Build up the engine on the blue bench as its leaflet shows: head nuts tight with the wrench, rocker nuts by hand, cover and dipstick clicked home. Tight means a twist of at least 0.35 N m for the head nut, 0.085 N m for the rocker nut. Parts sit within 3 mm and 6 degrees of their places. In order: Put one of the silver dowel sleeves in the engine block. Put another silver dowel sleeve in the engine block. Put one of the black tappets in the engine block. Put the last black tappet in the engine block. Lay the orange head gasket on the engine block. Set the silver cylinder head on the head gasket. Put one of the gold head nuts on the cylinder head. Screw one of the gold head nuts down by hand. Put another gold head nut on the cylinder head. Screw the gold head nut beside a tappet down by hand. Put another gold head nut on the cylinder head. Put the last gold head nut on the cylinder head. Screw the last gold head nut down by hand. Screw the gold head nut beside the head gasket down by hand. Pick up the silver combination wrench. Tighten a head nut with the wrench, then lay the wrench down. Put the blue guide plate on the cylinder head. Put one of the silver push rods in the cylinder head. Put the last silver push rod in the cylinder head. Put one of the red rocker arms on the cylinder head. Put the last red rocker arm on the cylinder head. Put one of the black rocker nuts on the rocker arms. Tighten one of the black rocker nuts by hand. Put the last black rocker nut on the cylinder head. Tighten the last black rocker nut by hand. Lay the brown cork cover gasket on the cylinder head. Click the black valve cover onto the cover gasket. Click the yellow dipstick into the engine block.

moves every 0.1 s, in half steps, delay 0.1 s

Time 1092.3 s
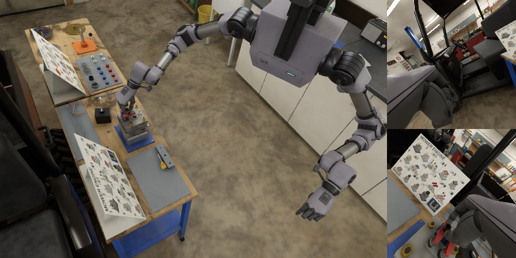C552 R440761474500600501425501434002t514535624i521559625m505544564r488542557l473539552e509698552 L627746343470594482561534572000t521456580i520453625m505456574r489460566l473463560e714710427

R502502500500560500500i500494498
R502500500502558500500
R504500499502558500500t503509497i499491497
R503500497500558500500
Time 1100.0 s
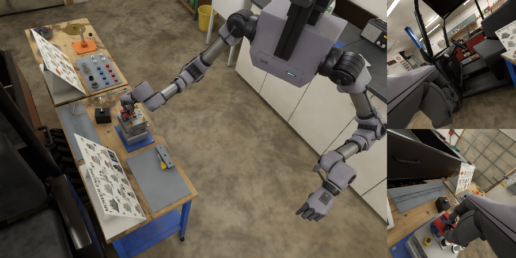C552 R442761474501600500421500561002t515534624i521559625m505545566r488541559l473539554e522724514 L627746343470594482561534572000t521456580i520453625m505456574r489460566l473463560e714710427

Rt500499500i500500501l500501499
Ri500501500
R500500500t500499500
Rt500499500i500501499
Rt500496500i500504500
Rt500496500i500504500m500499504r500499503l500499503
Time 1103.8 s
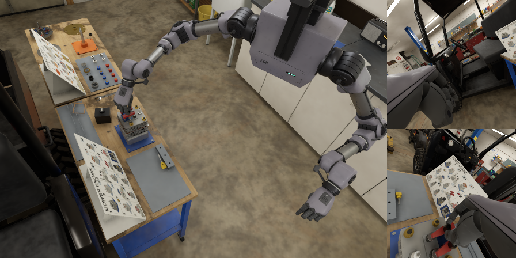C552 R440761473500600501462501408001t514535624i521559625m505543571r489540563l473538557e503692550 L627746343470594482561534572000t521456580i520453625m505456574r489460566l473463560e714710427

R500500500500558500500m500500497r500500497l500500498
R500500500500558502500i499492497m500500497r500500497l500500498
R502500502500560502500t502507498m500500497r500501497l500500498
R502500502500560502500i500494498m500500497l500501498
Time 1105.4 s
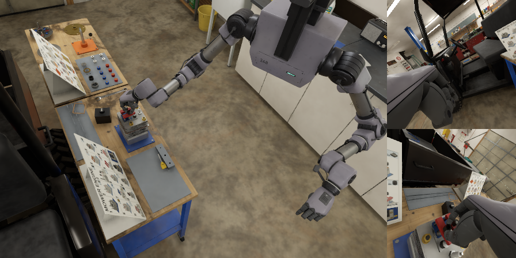C552 R441761474500600500411500546002t515534624i521558625m505544566r488542559l473539554e522723521 L627746343470594481561534572000t521456580i520453625m505456574r489460566l473463560e714710427

R502502500500528500500t502507498i499494498r500501498l500501498
R500502500500514500500t503507498
Rt503508498i499493497m500500499
R500500500502500498500r500500499
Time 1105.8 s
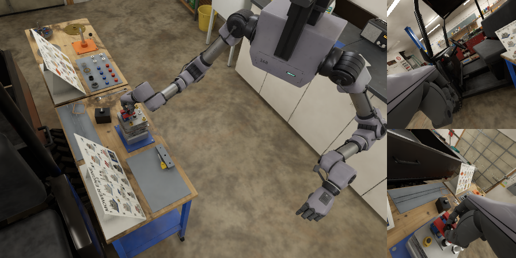C552 R442761474500600500421500561002t514534624i521558625m505545564r488543557l472540551e522724514 L627746343470594482561534572000t521456580i520453625m505456574r489460566l473463560e714710427

hold
Rt503509497i499491497
Rt503510497
hold
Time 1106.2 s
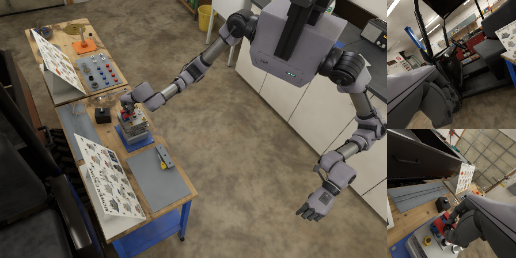C552 R442761474501600501421500561002t515535624i521558625m505545563r488543556l472540551e522724513 L627746343470594482561534572000t521456580i520453625m505456574r489460566l473463560e714710427

R500502500
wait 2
R500502500t502508498i499492497
Rt501503499i500497499
Rt500499500i500501500
hold
R500502500i500501500
Rt500499500i500501500
Rt500498500i500502500
Rt500497500i500503500
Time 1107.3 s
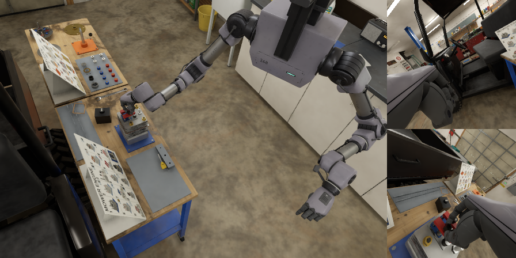C552 R442762474501600501421500561005t514532624i522560625m505545563r488543556l472540551e522724513 L627746343470594482561534572000t521456580i520453625m505456574r489460566l473463560e714710427

Ri500502500m500500501
Rt500498500i500502500m500499505r500498505l500498504
Ri500502500m500500506r500497506l500499504
R498500500500484500500t501498500m500500506r500497507l500499505
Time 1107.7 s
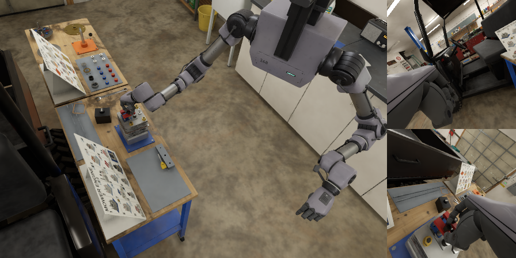C552 R442762474501600501421500561008t514530624i522563625m505544566r488541558l473539553e522724513 L627746343470594482561534572000t521456580i520453625m505456574r489460566l473463560e714710427

R498500500500464500500m500500506r500499506l500499504
R498500502500442500500i500501501m500499505l500499504
R498500500498426500500
R496500501498418500500
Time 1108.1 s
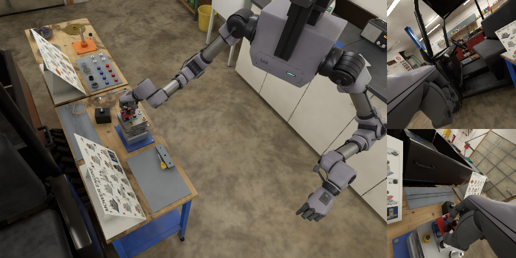C552 R441762474501600501406500535011t515528624i522565626m505543573r489540565l473538559e522723521 L627746343470594482561534572000t521456580i520453625m505456574r489460566l473463560e714710427

R496498501498418500500
R498498498498418498500
R500498498498416498500
R498498498498414498500
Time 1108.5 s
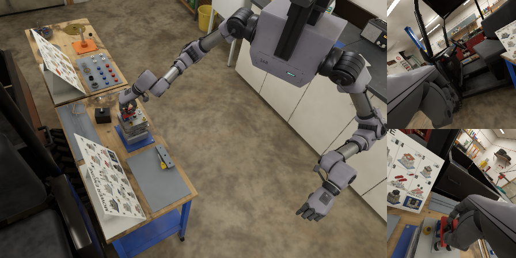C552 R441762474500600501403501477011t515528624i522565626m505543574r489540566l473538559e519715540 L627746343470594482561534572000t521456580i520453625m505456574r489460566l473463560e714710427

R498498498498416498500
R498498498498418498500
R498498498498418498500
R496498499498416498500
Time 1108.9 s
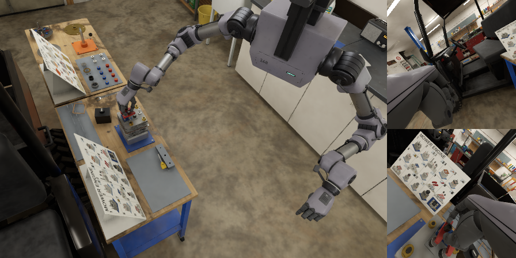C552 R440762473501600501432501427011t515528624i522565626m505543574r489540566l473538559e510700551 L627746343470594482561534572000t521456580i520453625m505456574r489460566l473463560e714710427

R496498499498418500500
R498498498498432500500
R499498496498450498500i500497500
R500498498500470498500t500503501i500494500
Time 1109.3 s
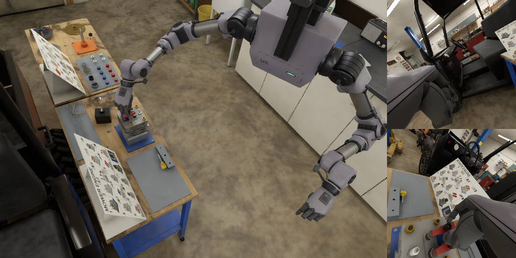C552 R440762473499600501478501402011t515528624i522565626m505543574r489540566l473538559e503693549 L627746343470594482561534572000t521456580i520453625m505456574r489460566l473463560e714710427

Rt500504501
R502500500t500504500
Rt500502499i500496499
R500500500500512500500t500502500i500499499
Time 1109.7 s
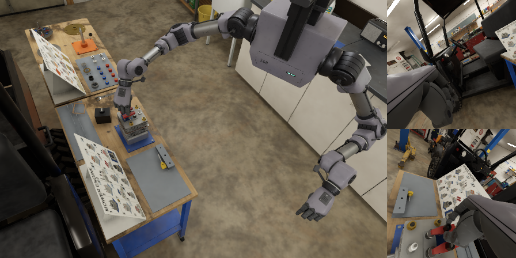C552 R440762473500600501487501401005t515532624i522560626m505543574r489540566l473538559e501693547 L627746343470594482561534572000t521456580i520453625m505456574r489460566l473463560e714710427

R498500502500526500500i500499499
R501502504500540500500t500499500i500498499
R500500502500552500500t500503499i499494499
R500500502500556500500t500506498i499491498m500500497r500500497l500500497
